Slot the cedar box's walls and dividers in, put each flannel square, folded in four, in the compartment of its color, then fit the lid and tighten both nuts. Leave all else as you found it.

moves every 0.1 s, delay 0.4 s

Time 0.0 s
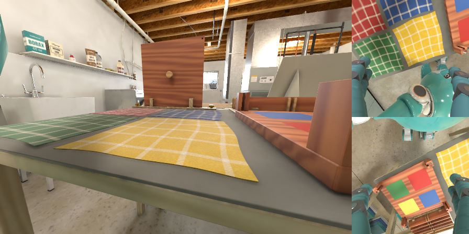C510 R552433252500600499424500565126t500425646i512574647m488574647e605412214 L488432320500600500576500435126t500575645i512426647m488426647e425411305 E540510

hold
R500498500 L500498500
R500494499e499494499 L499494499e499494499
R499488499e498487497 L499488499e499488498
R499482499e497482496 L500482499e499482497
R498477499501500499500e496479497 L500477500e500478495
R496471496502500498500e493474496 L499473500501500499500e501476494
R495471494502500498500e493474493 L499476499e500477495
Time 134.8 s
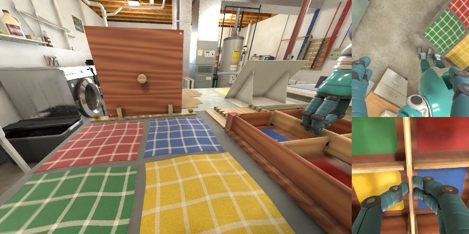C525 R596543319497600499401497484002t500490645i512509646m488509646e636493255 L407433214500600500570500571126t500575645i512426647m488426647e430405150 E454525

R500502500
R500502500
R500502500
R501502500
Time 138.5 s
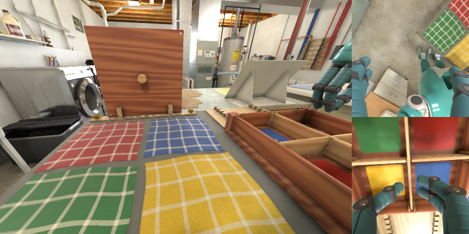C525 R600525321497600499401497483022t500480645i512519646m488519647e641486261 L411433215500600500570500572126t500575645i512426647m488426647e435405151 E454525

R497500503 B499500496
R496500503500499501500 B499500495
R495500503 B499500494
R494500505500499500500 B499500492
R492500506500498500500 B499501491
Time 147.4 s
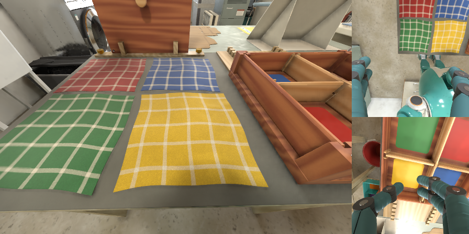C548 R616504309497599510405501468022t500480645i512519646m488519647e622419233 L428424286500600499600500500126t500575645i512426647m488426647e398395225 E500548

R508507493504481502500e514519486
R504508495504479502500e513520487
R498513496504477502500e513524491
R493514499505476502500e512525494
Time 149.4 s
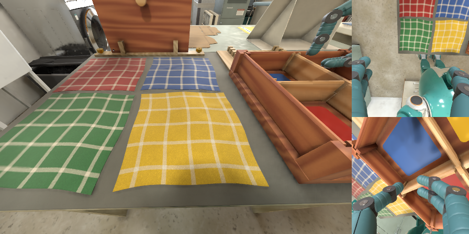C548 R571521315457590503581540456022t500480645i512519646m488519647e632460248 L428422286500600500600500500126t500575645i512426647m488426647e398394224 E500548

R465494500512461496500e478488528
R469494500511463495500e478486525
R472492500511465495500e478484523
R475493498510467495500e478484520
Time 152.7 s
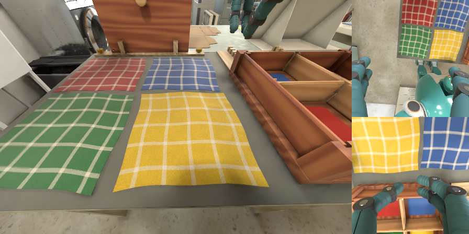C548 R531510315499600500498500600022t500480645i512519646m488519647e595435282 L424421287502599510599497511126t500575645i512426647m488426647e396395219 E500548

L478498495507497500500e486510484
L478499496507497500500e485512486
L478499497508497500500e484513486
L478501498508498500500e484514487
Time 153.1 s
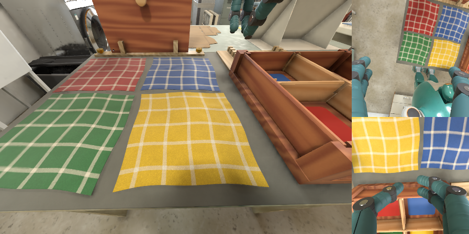C548 R531510315499600500498500600022t500480645i512519646m488519647e595434282 L417419286502598521598494517126t500575645i512426647m488426647e391397213 E500548

L479503499508498500500e484515488
L481504500508499500500e484517490
L482505502507500500500e483518493
L484507504507500500500e483520496
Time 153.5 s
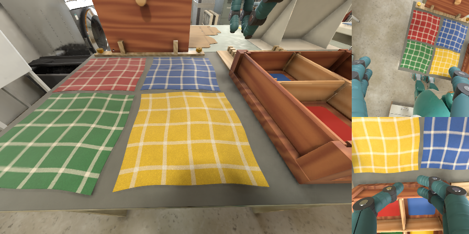C548 R531510315499600500498500600022t500480645i512519646m488519647e595435282 L407419285502595532598491520126t500575645i512426647m488426647e384403207 E500548

L488506506508501500500e484520498
L491508508508502500500e485521502
L495507510508503500500e486520504
L499507512508504501500e487519508
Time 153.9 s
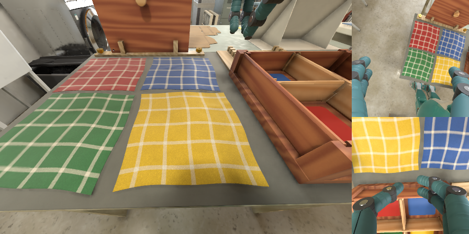C548 R531510315499600500498500600022t500480645i512519646m488519647e595434282 L399421286502590543597488519126t500575645i512426647m488426647e376411203 E500548

L504505514508505502500e488518511
L508505515508506502500e490516514
L513503516508506502500e491515516
L517500517509507503500e493513519
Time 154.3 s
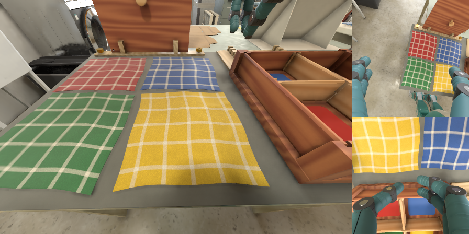C548 R531510315499600500498500600022t500480645i512519646m488519647e595434282 L397423291504584554598486513126t500575645i512426647m488426647e370420205 E500548

L521499517509508505500e496510520
L525496516509509506500e498506522
L529494515509510506500e499504522
L532490513510510506500e501500521
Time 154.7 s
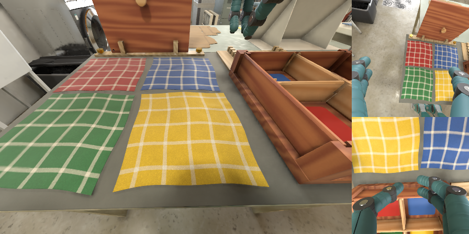C548 R531510315499600500498500600022t500480645i512519646m488519647e595435282 L402425298507577564599489502126t500575645i512426647m488426647e366427212 E500548

L536501519507513508500e504499527
L543523531500522512500e508500539
L549543539494529515500e513502549
L552551537492530516500e516502550
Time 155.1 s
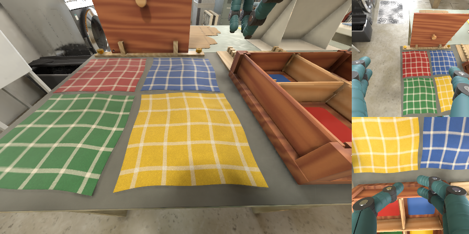C548 R531511315499600500498500600022t500480645i512519646m488519647e595435281 L414422304510568573599499487126t500575645i512426647m488426647e365429222 E500548

L553553530493530516500e520502549
L553552522495530515500e522502543
L551555516495529515500e523504541
L547550510497528514500e525502536
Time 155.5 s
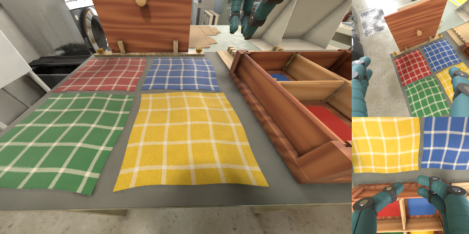C548 R531511315500600499498501600022t500480645i512519646m488519647e595435282 L436438319522575562585517450126t500575645i512426647m488426647e371429243 E500548

L544553506497528514500e526504534
L539547501497525513500e526502529
L529550495492518511500e526505527
L518551491488510510500e524510525
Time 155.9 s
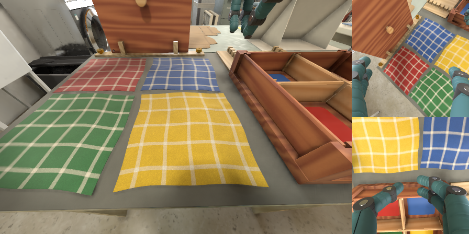C548 R531511315500600499498501600022t500480645i512519646m488519647e595435282 L459462326527585545549528417126t500575645i512426647m488426647e381431261 E500548

L512546490487506510500e523510522
L509541489488505510500e522510519
L508537488490505509500e520509516
L507532488491505508500e518509514
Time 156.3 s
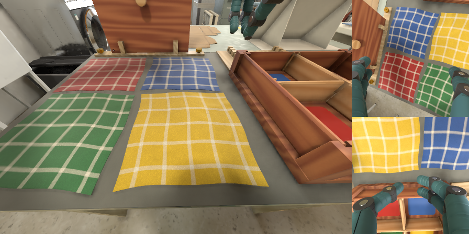C548 R531510315499600500498500600022t500480645i512519646m488519647e595435282 L472484325521594527518523405126t500575645i512426647m488426647e393433274 E500548

L505528489492504507500e516508512
L503523490493503506500
L502517492495503505500
L502513493496503504500
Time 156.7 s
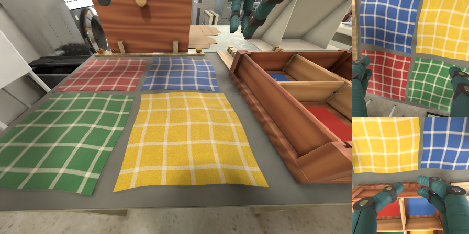C548 R531511315499600500498500600022t500480645i512519646m488519647e595435282 L475501319509599510508509401126t500575645i512426647m488426647e402437281 E500548

L502510495497502503500
L501507497498501502500
hold
hold
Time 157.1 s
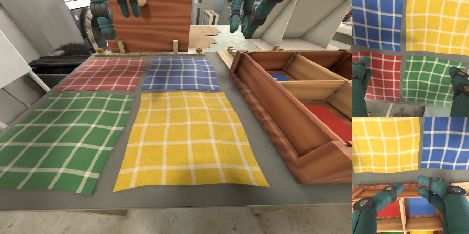C548 R531510315499600500498500600022t500480645i512519646m488519647e595435282 L476509315502600501503501400126t500575645i512426647m488426647e407440285 E500548

hold
R500507500t500494500i500506500m500506500 L501507500t500494500i500506500m500506500
R500516500 L502516500t500488500i500512500m500512500
R500524499 L502524500t500489500i500512500m500512500
R500527499 L502528500t500491500i500511500m500511500e504511504
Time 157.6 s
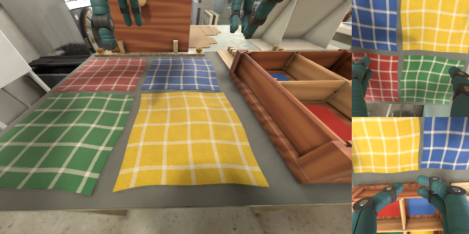C548 R531510315499600500498500600022t500480645i512519646m488519647e595435282 L476510314500600500502500400126t500575645i512426647m488426647e408440285 E500548

R500528499 L502530500t500493500i500511500m500511500
R499529499 L502529500t500494500i500511500m500511500
R499530499 L501529500t500494500i500511500m500511500
R499530499e495513504 L501529499t500493500i500511500m500511500
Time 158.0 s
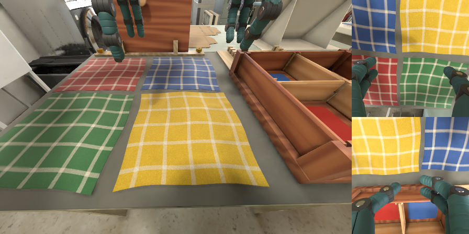C548 R531518315500600499498500600033t500474645i512524646m488525647e594439284 L477518314500600499502499400108t500563646i512439647m488439647e409445287 E500548

R500531500 L501530499t500493500i500511500m500511500
R501529501 L503528500t500492500i500511500m500511500
R501527500 L503527499t500491500i500512500m500512500
R500523500 L502523499t500491500i500512500m500512500
